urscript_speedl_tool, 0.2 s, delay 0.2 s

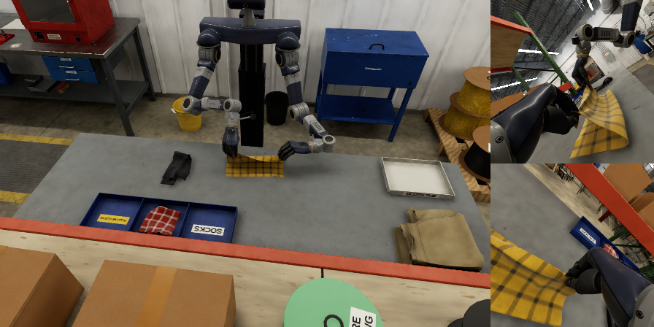R -70 1084 1175, -1 100 -7, -7 -7 -99, 0, tips 14 41 125, 21 50 126, 2 48 126, -13 47 122, -28 49 110. L 164 1100 1178, -74 67 -13, 66 75 12, 0, tips 16 -43 122, 21 -57 125, 4 -57 124, -13 -53 122, -27 -54 110. Base. Camera 1183, -1 70 71, 100 2 0

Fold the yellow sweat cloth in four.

speedl(in_tool([0.001, 0.045, 0.051, 0.15, 0.03, -0.04]), a=5) # right
rq_move(254) # right
set_thumb([0.000, 0.000, 0.000]) # right
set_index([0.000, 0.000, 0.000]) # right
set_middle([0.000, 0.000, 0.000]) # right
set_ring([0.000, 0.000, 0.000]) # right
set_little([0.000, 0.000, 0.000]) # right
speedl(in_tool([-0.036, 0.022, 0.026, 0.00, -0.01, -0.02]), a=5) # left
rq_move(255) # left
set_thumb([0.000, 0.000, 0.000]) # left
set_index([0.000, 0.000, 0.000]) # left
set_middle([0.000, 0.000, 0.000]) # left
set_ring([0.000, 0.000, 0.000]) # left
set_little([0.000, 0.000, 0.000]) # left
set_base([0.000, 0.000, 0.00])
